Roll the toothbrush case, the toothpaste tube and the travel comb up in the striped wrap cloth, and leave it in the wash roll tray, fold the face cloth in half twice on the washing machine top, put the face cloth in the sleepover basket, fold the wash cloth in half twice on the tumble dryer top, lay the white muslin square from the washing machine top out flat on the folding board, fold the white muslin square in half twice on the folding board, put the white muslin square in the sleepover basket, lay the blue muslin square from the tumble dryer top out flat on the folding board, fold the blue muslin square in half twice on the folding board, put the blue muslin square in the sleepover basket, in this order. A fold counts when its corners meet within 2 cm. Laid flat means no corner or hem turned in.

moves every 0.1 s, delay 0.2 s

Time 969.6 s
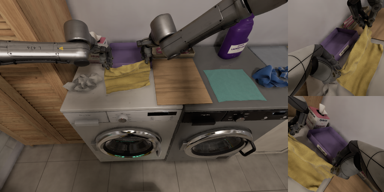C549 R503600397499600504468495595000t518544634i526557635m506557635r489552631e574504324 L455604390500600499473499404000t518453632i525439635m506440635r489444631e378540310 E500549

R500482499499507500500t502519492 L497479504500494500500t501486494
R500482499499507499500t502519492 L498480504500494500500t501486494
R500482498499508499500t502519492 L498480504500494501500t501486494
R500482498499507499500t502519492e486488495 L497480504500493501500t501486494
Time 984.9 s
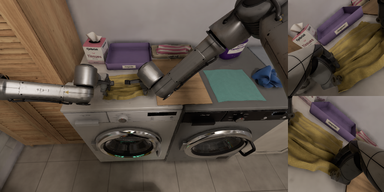C549 R502632374501600501499499600022t516535633i524570634m506574634r489572631e567523331 L451632373500600502501502400023t516468633i525430635m506429635r489432631e375558307 E500549

Ri501500501r500498500
Rm500499500r500498500
R501500499 L500500499
R501496499t499496500i500504500m500502500r500504500 L500496499t499504501i500497501m500497501r500496500
R501492499i500503500m500501500r500505500 L500492499r500494500
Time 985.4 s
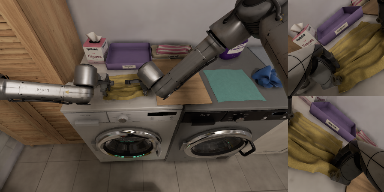C549 R502632374501600501499499600023t515532634i525570635m506572635r489567631e567523331 L451632374500600501501501400023t515469633i525430635m506430635r489434631e375558307 E500549

R501489499t499494500i500506500m500505500r500510500 L501488499t499506500i500493500m500493500r500490500
R501489499t500497500i500503500m500502500r500505500 L501488499t500501500i500499500m500499500r500495500
R500492503501501501500t499495500i500505500m500505500r500506500 L501492501t500503500i500497500m500497500r500494500
R499495507t500498500i500502500m500502500r500502500 L501495503t500501500r500498500
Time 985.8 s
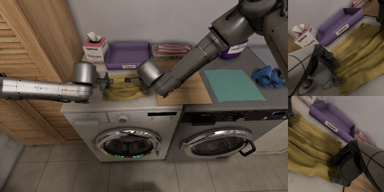C549 R502629374501600500499500600033t515526634i525575635m506575635r489575631e567520330 L451629373500600501501501400033t514474634i525425636m506425635r489426631e374557306 E500549

R498497509t499495500i500505500m500505500r500505500 L501497504t499504500i500495500m500495500r500495500
R498498508t500498500i500502500m500502500r500503500 L501497503500501500500t500501500i500499500m500499500r500499500
R498498507t499495500i500505500m500504500r500505500 L501497502t499503500i500497500m500497500r500497500
R499499507501500501500t499493500i500507500m500506500r500507500e495501500 L501498502t499506500i500495500m500495500r500494500
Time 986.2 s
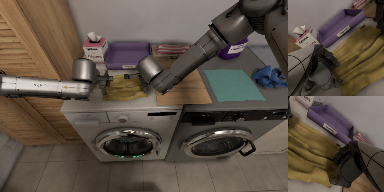C549 R501627377500600501500499600041t514522634i525579635m506580635r489580631e567520330 L451628375500600501501501400039t514477634i525422636m506422635r489421631e374555306 E500549

R500503505t498490500i500510500m500509500r500510500e495505501 L501503502t499509500i500491500m500491500r500491500
R500507502t498490500i500510500m500511500r500510500e498508502 L500507501t498510500i500490500m500489500r500490500
R501509501r500507500e498511503 L500509501t498511500i500489500m500489500r500489500
R501509500m500504500e498511503 L500509500i500492500m500492500r500492500
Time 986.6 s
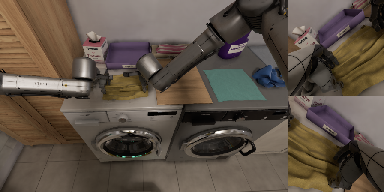C549 R500628380500600501500499600059t513514634i525589635m506588635r489589631e565519330 L451627376500600501500501400053t513484634i525415636m506414636r489414632e375555307 E500549

Re499508502 L500506499t499505500
hold
hold
hold
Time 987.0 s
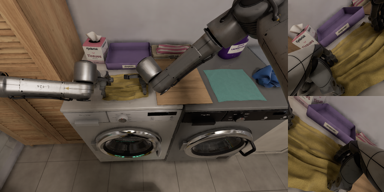C549 R500631380500600502500498600069t512509634i525593635m506594635r489594631e565523331 L451631376500600501500501400072t511493634i525405636m506405636r489404632e375557307 E500549

R501500499 L501500499
R501502499 L501502499
R501504499 L501504499
R501505499 L501505499i500499500m500501500r500501500
R501506499 L501506499t500495500i500501500m500502500r500504500
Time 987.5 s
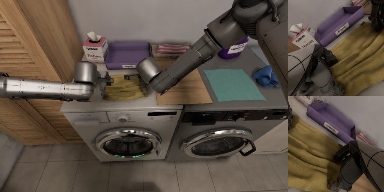C549 R500631380500600502500498600069t512509634i525593635m506594635r489594631e565523331 L451632376500600501500501400073t511494634i525405636m506405636r489404632e375558307 E500549

L501505499t500492500i500504500m500503500r500505500
R501505499 L501504499t500492500
R501504499m500500501 Lt500493500m500503500r500503500
L500503500t500495500r500503500
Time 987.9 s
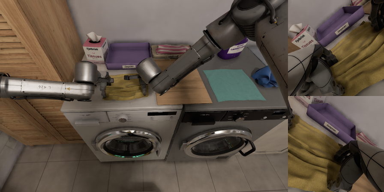C548 R500632381500600502500498600069t512508633i525593635m506594635r489594631e565524332 L451632377500600501500501400070t512493634i525407636m506406635r489408632e375558308 E500549

Rt500499501 Lt500496500m500502500r500503500
Lt500497500
Rt500500501 Lt500498500r500502500
hold
Lt500499500
R501504499499500500500 L501503499499500501500
R501503499498500500500t500499500m500501501 L501503499498500501500
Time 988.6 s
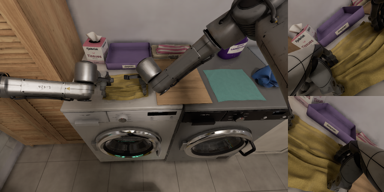C548 R500632381500600501500499600069t512509634i525593635m506593635r489594631e565524332 L451632377500600501500501400066t512491634i525408636m506409635r489413632e375558308 E500549

hold
Rt500501499i500498500m500499500r500497500 Lm500501500r500501500
Rt500506500i500495500m500498500r500494500
Rt500509500i499494500m500497500r500494500 L500503498499500500500
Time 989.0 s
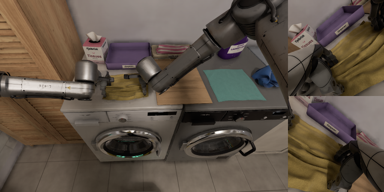C549 R500632381500600500500500600069t512508634i525593635m506593635r489594631e565524332 L451632377500600500500500400065t512490634i525409636m506409635r489413632e376558308 E500549

Rt500507500m500496500r500494500
Rt500504500i500497500r500496500
Ri500497500m500496501r500495500
hold
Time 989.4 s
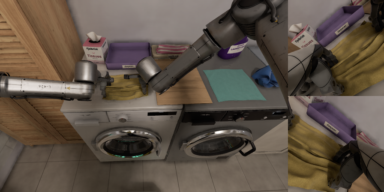C549 R500632381500600500500500600059t513514634i524588635m506590635r489586631e565524332 L451632377500600500500500400065t512490634i525408636m506409635r489414632e376558308 E500549

Rt500500499m500497501r500497500
Rr500498500
Rm500498500
R502503497t500499500i500501500m500500501r500502500 Lt500501500i500499500m500499500r500497500
R502503496500500500500i500502500m500501500r500505500 L500503498500500500500m500498500r500494500
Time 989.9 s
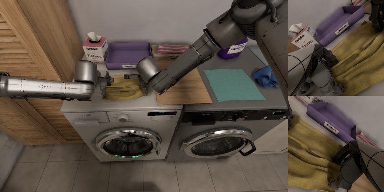C549 R500632381500600501500499600056t513514634i524586635m506587635r489582631e565524332 L451632377500600500500500400065t512490634i525408636m506410635r489414632e376558308 E500549

Rt499495500i500506500m500505500r500511500 Lt499505500i500495500m500494500r500489500
R502504497t500499500i500502500m500502500r500506500 Lt500502500i500498500m500497500r500494500
R502503497t499495501i501505500m500505501r500506500 L500503499t499506500i500495499m500495500r500494500
R502503496t499497501i501502500m500503501r500501500 Lt499504500i500497500r500499500
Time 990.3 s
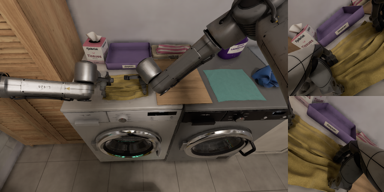C549 R500632380500600501500499600061t512513633i524589635m506589635r489589632e565524332 L451632377500600501500501400070t512492634i525406636m506406635r489406632e375558307 E500549

Rt499493500i500506500m500506501r500504500 L499503498t499507500i500493500m500493501r500496500
R502504497t499496500i500501500m500504501r500501500 Lt499504500i500499500m500496501r500499500
R502504497t499493500i500503500m500507501r500504500 Lt499506500i500497500m500494501r500496500
R502503497t499495500i500501500 Lt499506499m500494500r500496500
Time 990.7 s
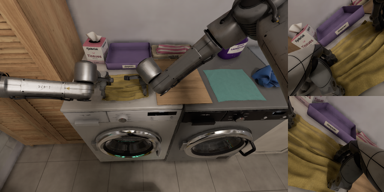C549 R500632380500600501500499600069t512509634i525594635m506592635r489593632e565524332 L450632377500600501500501400080t511497634i525400636m507402635r489402632e375558307 E500549

R502503497t499493499i500505500m500510500r500506500 L500503499t499509499i500494500m500490500r500493500
R502504497i500503500r500503500 Lt499506499i500497500r500497500
R502503497t499493499i500505500m500511500r500505500 Lt499507499i500495500m499491500r500495499
R502503497 L500502498i500497500
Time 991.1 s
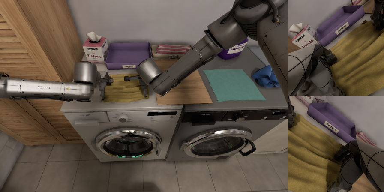C549 R501632379500600501500499600080t511502634i525597636m507598635r489598632e566524332 L450632377500600501500501400093t510505633i525396636m507394635r489396632e375558307 E500549

R502503497t499494500i500506500m500510501r500506500 Lt499506499i500495500m499492500r500494500
Ri500508500m499512501r500507500 L499502499t499506499i500496500m499491500r500494500
R502503498t499495500i500510499m499514500r500509500 Li500495499
Rt499494499i499504500m499512499r500508500 Lt500502499i500497499r500498500
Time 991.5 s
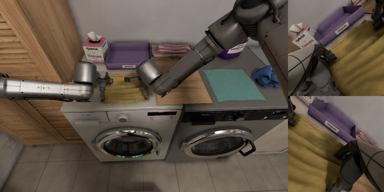C549 R501632378500600502500498600096t509495633i525604636m507609635r489604632e566524332 L450632376500600501499501400104t509512632i525390635m507386635r489390631e375558307 E500549

Ri500503500 Lt500498501i500499500m499500500
R502503499i500501500m499502500 Lt500497501i500501500m499502500
R502503499t500498499i500501500m499499501 Lt501496501m499503500
Rm499497501 Lm499504501
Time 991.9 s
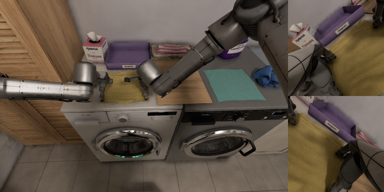C549 R501632378500600501500499600104t509489633i525612635m507621634r488613632e566524332 L450632376500600501499501400104t508514632i525387635m507381635r489387631e375558307 E500549

Rm499495501 Lt501496501m499505501
Rt500500499m499494501 Lm499505501
Rt500501500m499493501 Lt500497501m499506501
Rt500502500m499492501 Lt501496501m499506501
Rt500502502m499491502 Lt501495501
Rm499491502 Lt501495501m499505501
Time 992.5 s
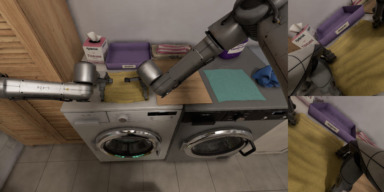C549 R501632378500600502500498600104t509489632i525612635m507619634r488613632e566524332 L450632376500600501499501400104t509511632i525388635m507385635r489387631e375558307 E500549

Rt500502501 Lm499505502
Rt500502500m499492501 Lt500498500
Rt500502500
Rt500502500m499493501
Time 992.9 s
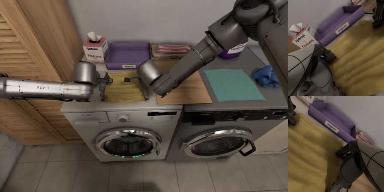C549 R501632378500600502500498600104t509490633i525613635m507615635r488613632e566524332 L450632376500600501499501400104t509507633i525388634m507387635r489387631e375558307 E500549

Rt500502500
Rt500503501
Rm499494502 Lm499504500
Rt500502500
Rm499495502 Lm499503500
hold
Rt500501500
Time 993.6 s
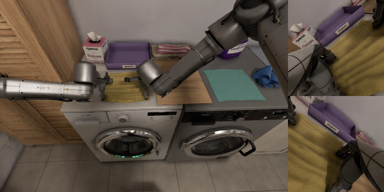C549 R501632378500600502500498600103t509493633i525613635m506612635r488613632e566524332 L450632377500600501499501400102t509506633i525388635m506389635r489387631e375558307 E500549

hold
Rm499496501
Lm499501500
R502499498 L501497499m499501500
R502492498t500503502i500497501m499493501r500497500 L501490499t500496502i500503501m499505501r500504500
R502487500t500500501 L501485500499500500500t500499502m500503501r500503500
R501485501498500500500t500503500i500498500m500500499r500500499 L501484501498500500500t500497501i500504501m501501500r500501500
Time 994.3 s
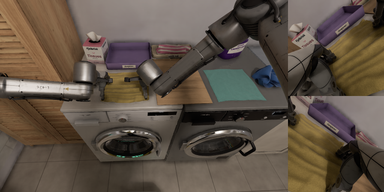C549 R501631378500600502500498600101t509494633i525612635m506610636r488613632e567524331 L450631376500600501500501400102t509506633i525388635m506389635r489387631e375558307 E500549

R500486503496500500500i500497500m501500499r500498500 L500486502497500500500i500505500m501503499r500502500
R500488505496500500500t501503500i500496500m501498499r500495500 L500487505497499500500t500498499i500506500m500505499r500506500
R500489506496500500500t501504500i500495500m501496500r500491500e494488497 L500489507496499500500t501496500m500505500r500509500
R501489506496500500500t501506500i500495500m500495500r500490500 L500489507496500500500t501496499i500505500m500506501r500505500
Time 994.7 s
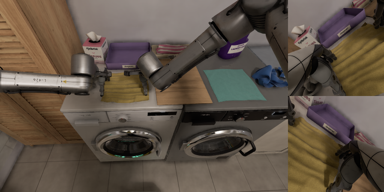C549 R501626379500600497500503600094t510497634i525608636m506606636r488610631e567519330 L450625377500600497500497400093t510503634i525394636m506394635r489391631e375554307 E500549

R501489506496500500500t501508500i500494500m500493500r500490500 L500488506496500501500t501494499i500505500m500506500r500505500
R501488506496500500500t501505500i500492500r500495500 L500488506496500501500t501492500i500505500m500505500r500506500
R500488506496500500500t501505500i500490500m500494500r500495500 L500488506496500500500t502491500i500506500m500507500r500509500
R500488506497500500500t501505500i500489500m500494500r500495500 L500488506497500500500t502491500i500508500r500510500
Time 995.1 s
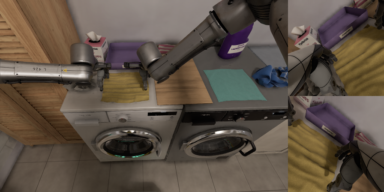C549 R501622381500600491500509600079t511505634i525600636m506599635r489597631e565514329 L449621380500600491500491400080t511497634i525401636m506401635r489399631e376549309 E500549

R500489505496500500500t501508500i500489500m500492500r500492500 L500489506497500500500t501491500i500510500m500508500r500510500e506490505
R501489506496500500500t501509500i500496500m500491500r500495500e491493498 L500489506496500500500t501493500i500510500m500508500r500505500e507489506
R501492503t501504500i500496500m500495500r500495500 L501491503t500497500i500505500m500505500r500505500
Rt501503500m500495500r500495500 Lt500498500i500504500m500505500
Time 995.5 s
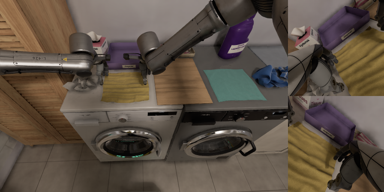C549 R500617384500599485500515599061t512512634i525586636m506591635r489590631e563510327 L449617383500599486500486401059t513485634i525411636m506409636r489412631e378545310 E500549

Rt499500500i500499500m500499500 Lt500498500m500501500r500503500
R501499499t500507499i500496499m500497499 Lt500501500i500501500m500501500r500501500
Rt500501500i500498500m500498500r500498500 L500500499t500499500i500501500m500501500r500502500
R501503500502500500500i500499500m500499500 L500503500502500500500r500501500
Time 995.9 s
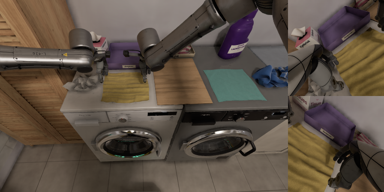C549 R500616385500599484500516599053t513516634i525584636m506585635r489585631e562508327 L449615383500599484500484401051t513482634i525416636m506414636r489415631e379543311 E500549

R502508500504500500500t500504500i500497500m500498500r500497500 L501507500504500500500r500502500
R502511500505500500500t500502500i500499500m500498500r500498500 L501510500505500500500t500493499i500505499m500503499r500502500
R502511500506500500500t500503500i500498500m500499500r500497500 L501511501505500500500t500498500i500503500m500503500r500502500
R502511500506500500500t500508499i500495499m500497499 L501512500505500500500t500498500i500501500m500501500r500502500
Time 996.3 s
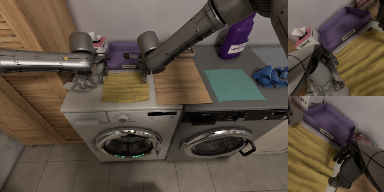C549 R501618385500599488500512599046t514520634i525581635m506583635r489582632e562510327 L449618384500599488500488401049t513482634i525417636m506416636r489417631e379545311 E500549

R502511500506500500500t500501500i500498500m500498500r500498500e500515505 L501511500506500500500t500494499i500503500m500502500r500503500
R501511500506500501500t500501500i500499500m500499500e500513504 L500511500506500500500t500498500i500502500m500502500
R501510499505500501500t500504500i500497500m500498500e502514504 L500511500506500500500t500498500
R502511499504500500500t500500501i500501500m500498500 L500512499504500500500t500493499i500505499m500503499
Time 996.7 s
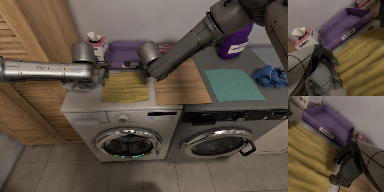C549 R501623386501600496500504600039t514524634i525578635m506580635r489580632e563515329 L449623385500600495500495400040t514476634i525421635m506418635r489420631e378550310 E500549

R501511499503500500500t500502500i500499500m500499500 L501511499503500500500t500501500i501500500m500502500
R501512498502500500500t500497500i500502500 L501511499503500500500i500499500
R500510498502500501500 L501510498503500500500
R501507498 L501507498
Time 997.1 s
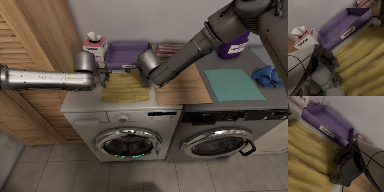C549 R501628386501600502500498600037t514525634i525577635m506579635r489580632e564520330 L448628385500600501500501400035t515474634i525423635m506421635r489421631e377555309 E500549

R501502499501500500500
hold
R501499499
hold
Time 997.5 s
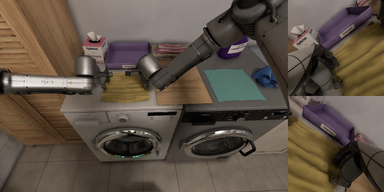C549 R501630386500600503500497600040t514523634i525578635m506579635r489580632e565524331 L448631385500600503500503400039t514477634i525422635m506421635r489421631e377558308 E500549

R502501499 L501501499
R501503499 L501503499
R501505499 L501505499
R501506499 L501505499
R501506499 L501506499
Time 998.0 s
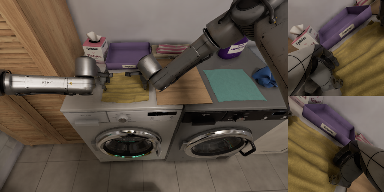C549 R501631386500600503500497600040t514523634i525578635m506579635r489580632e565524331 L449631385500600503500503400039t514477634i525422635m506421635r489421631e377559308 E500549

R501505499t500501500r500498500 L501505500
R501504500t500506500i500497500m500499500r500495500 L501504500t500501501
Rt500507500i500496500m500498500
Rr500497500 Lt500501501
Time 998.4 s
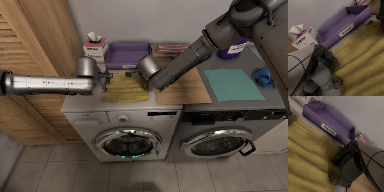C548 R501632387500600503500497600039t514523633i525578635m506579635r489578632e564525333 L449632386500600503500503400039t514477633i525422635m506422635r489421631e377559309 E500549

Rm500498500r500497500 L500504499
Rt500503500i500499500r500497500 Lt500502501
Rt500502500r500497500
Rt500501500m500499500 Lt500500501m500501500r500501500
